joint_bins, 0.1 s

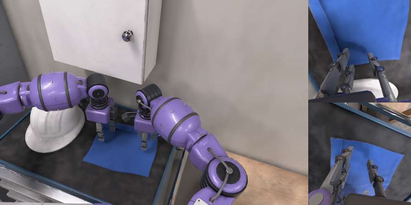R joints 116 51 -73 83 -87 91 -40, 660 -44 1009, 4 1 -100, -99 -15 -4, 46. L joints 113 64 -73 93 94 -90 -26, 636 133 1009, 4 1 -100, -99 -15 -4, 46. Torso joints 408. Camera 112 -208 1740, 72 19 -67, 33 -94 8

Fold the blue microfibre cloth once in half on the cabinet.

128 127 128 127 127 127 128 92 127 128 129 126 129 129 126 92 128
